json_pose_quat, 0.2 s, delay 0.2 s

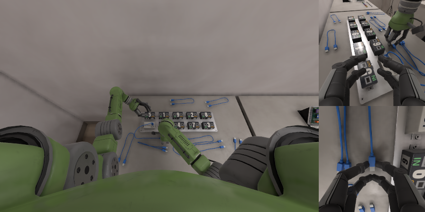R 282 -42 26, -1 -2 -100, 100 -2 -1, 8, tips 18 -11 146, 18 13 146, -18 5 145, -18 -4 145. L 455 91 113, -29 -77 -58, -94 34 1, 27, tips 18 22 147, 18 -21 147, -18 -21 147, -18 21 147. Base. Head 0 60. Camera 99 0 840, 49 0 -87, 0 -100 0
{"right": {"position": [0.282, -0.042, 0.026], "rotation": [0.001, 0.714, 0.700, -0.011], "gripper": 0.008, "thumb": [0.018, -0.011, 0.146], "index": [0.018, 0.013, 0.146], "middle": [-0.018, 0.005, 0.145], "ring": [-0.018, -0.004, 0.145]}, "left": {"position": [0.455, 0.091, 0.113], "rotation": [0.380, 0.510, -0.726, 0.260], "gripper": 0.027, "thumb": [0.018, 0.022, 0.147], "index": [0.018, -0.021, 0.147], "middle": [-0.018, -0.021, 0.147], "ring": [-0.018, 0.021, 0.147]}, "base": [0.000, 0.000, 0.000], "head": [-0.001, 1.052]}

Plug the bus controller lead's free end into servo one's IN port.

{"right": {"position": [0.282, -0.040, 0.050], "rotation": [-0.131, 0.665, 0.732, -0.068], "gripper": 0.000, "thumb": [0.018, 0.020, 0.127], "index": [0.018, -0.028, 0.117], "middle": [-0.018, -0.034, 0.115], "ring": [-0.018, 0.035, 0.115]}, "left": {"position": [0.430, 0.084, 0.116], "rotation": [0.343, 0.502, -0.778, 0.156], "thumb": [0.018, 0.021, 0.147], "middle": [-0.018, -0.022, 0.147], "ring": [-0.018, 0.022, 0.147]}, "head": [-0.003, 1.053]}
